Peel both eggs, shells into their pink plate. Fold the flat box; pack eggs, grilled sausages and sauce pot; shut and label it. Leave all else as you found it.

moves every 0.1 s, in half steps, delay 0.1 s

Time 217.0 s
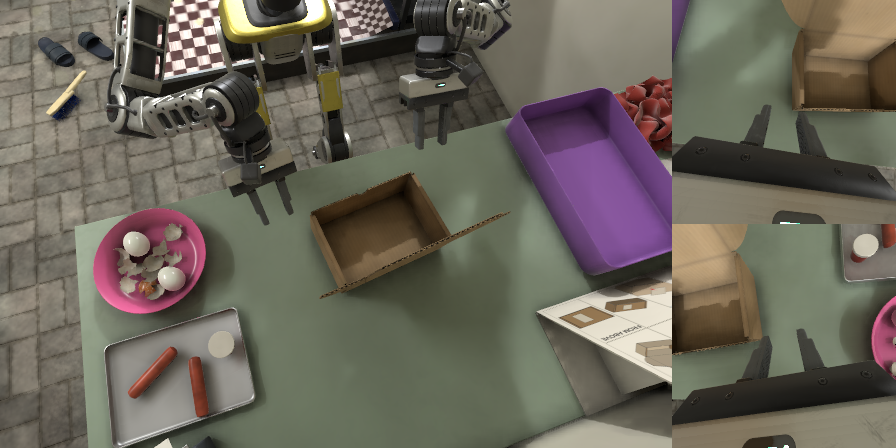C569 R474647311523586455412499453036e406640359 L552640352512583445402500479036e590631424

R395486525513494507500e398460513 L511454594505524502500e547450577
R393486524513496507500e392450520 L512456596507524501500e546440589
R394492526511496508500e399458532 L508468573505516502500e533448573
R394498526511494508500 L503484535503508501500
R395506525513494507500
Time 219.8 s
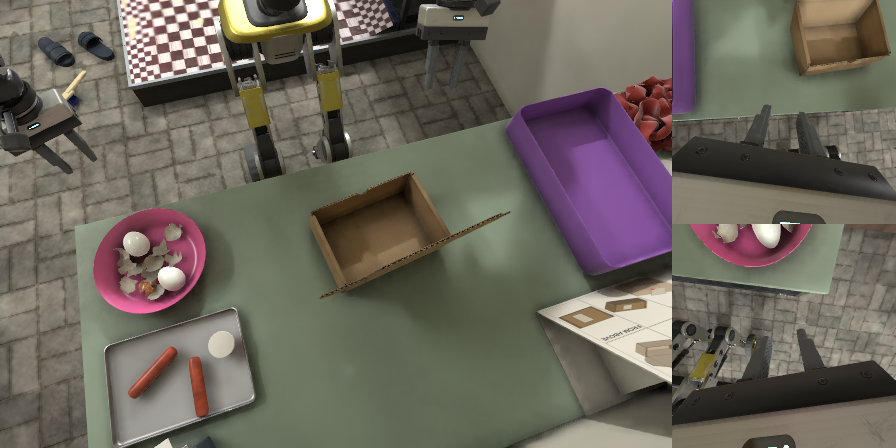C569 R386649335511598486420500439036e352580408 L555630372503585447400500495036e600619443

B533501525
R503502494 B546501534
B549501536
B542501532
B527501521
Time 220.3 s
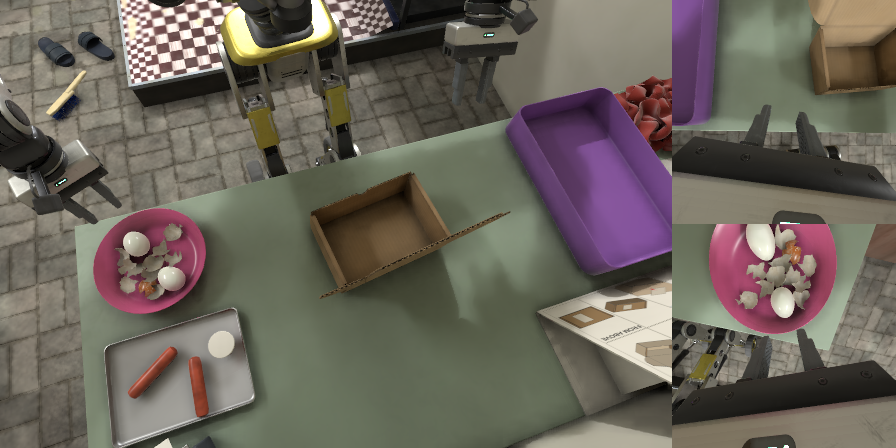C569 R407649305512598488428500431036e365580374 L570630361509585448401500484036e607619437

hold
R496500505
hold
hold
hold
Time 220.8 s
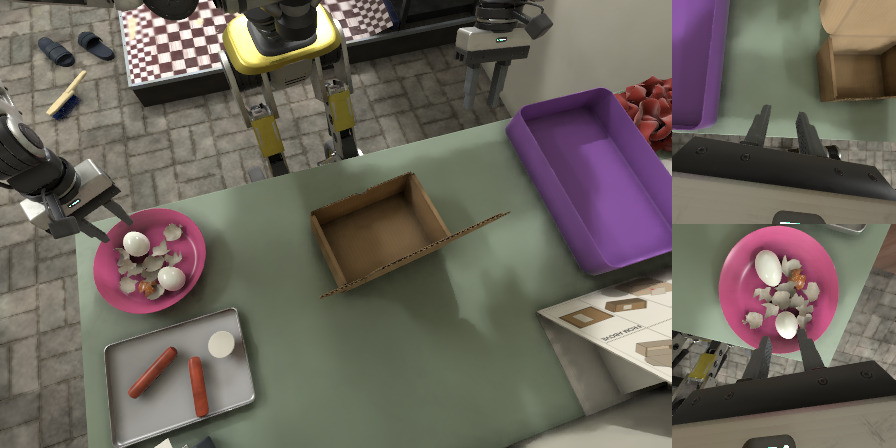C569 R409649303512598488429500430036e367580370 L572630360509585448402500483036e608619436

hold
R501536497500498500520
R502570495
R503576496
R501558497
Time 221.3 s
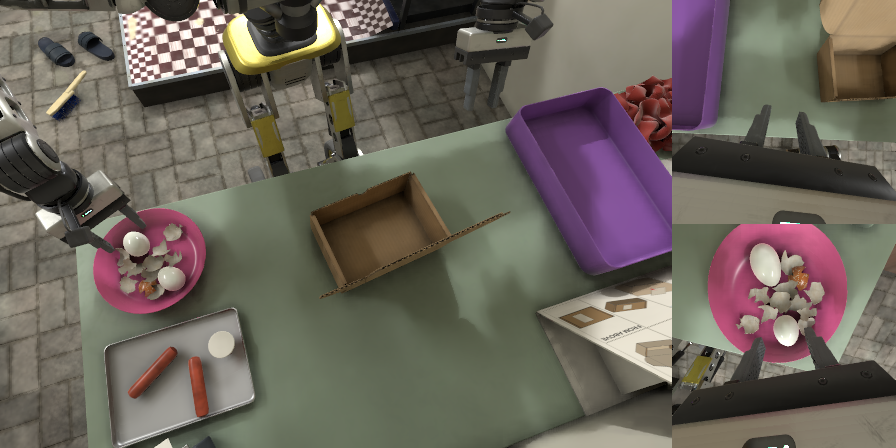C569 R410660302512598488429500429056e367584367 L572630360509585448402500483036e608619436

R500546500
R499540503
R500522500
R500506500
hold
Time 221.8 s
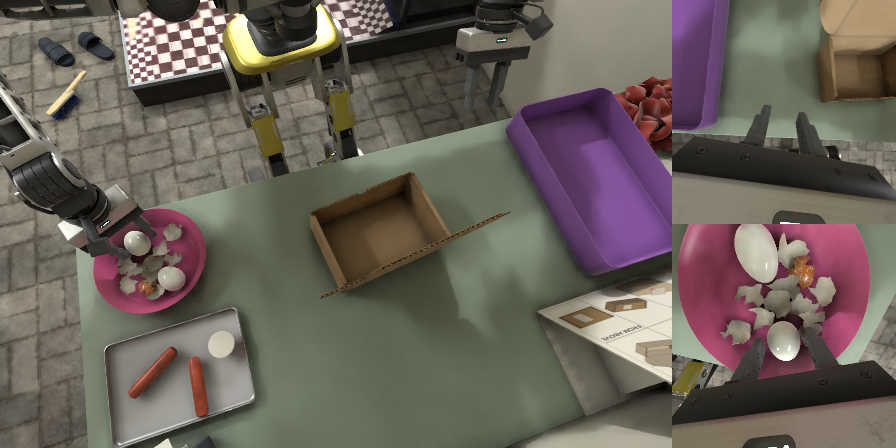C569 R410668302512598488429500429056e367587365 L572630360509585448402500483036e608619436

hold
hold
hold
R498500501
hold
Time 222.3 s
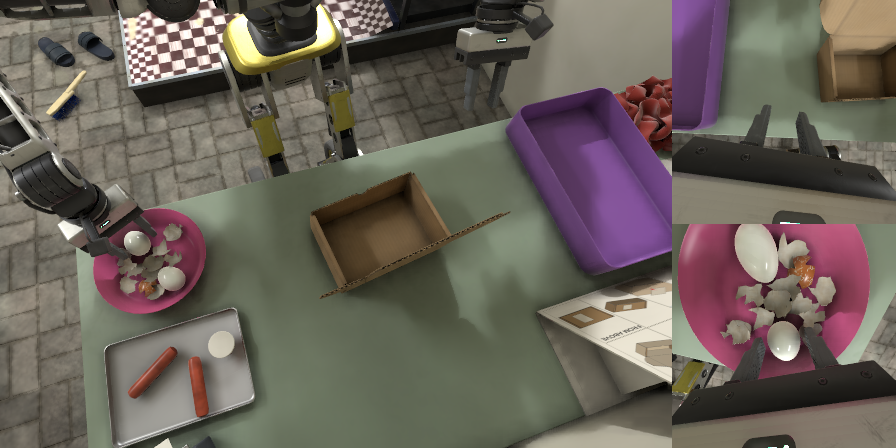C569 R410668302512598488429500429056e367587365 L572630360509585448402500483036e608619436

hold
hold
R501500502500500500478
R500498500
hold
hold
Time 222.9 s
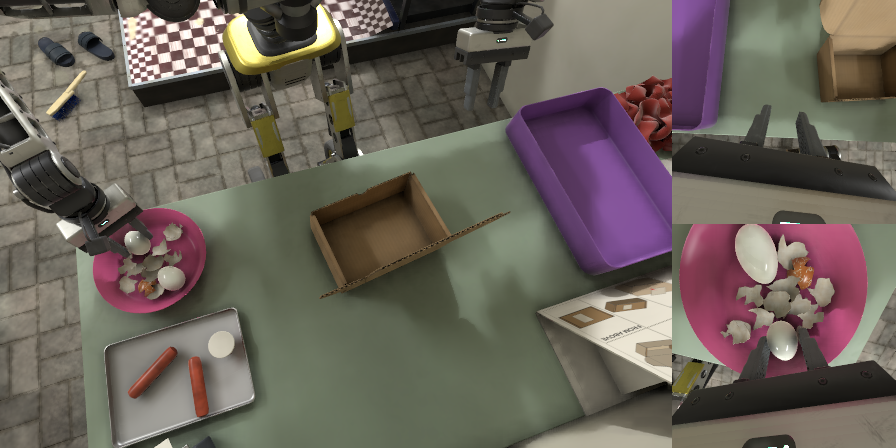C569 R410667302512598487430499429038e367586366 L572630360509585448402500483036e608619436

hold
R500506504
hold
R502506504
hold
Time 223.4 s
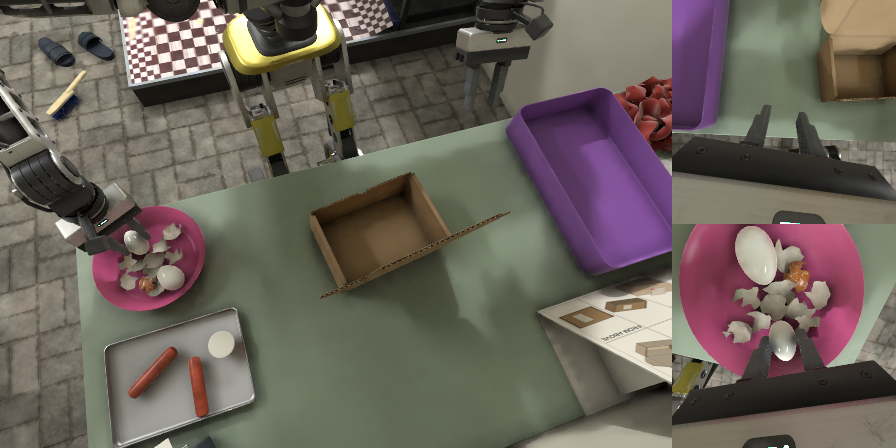C569 R409667302512598487429499429036e367586366 L572630360509585448402500483036e608619436

hold
R501500502
R500494500
R500478500
R500458500
